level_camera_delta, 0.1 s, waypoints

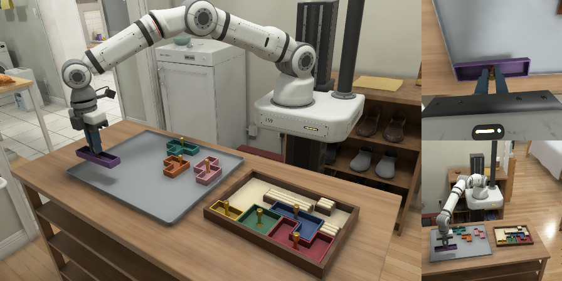R -369 412 808, 0 100 0, 83 0 -56, 12. Base. Camera 1378, -3 45 89, 100 6 0

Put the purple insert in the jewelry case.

R543493492500500500494
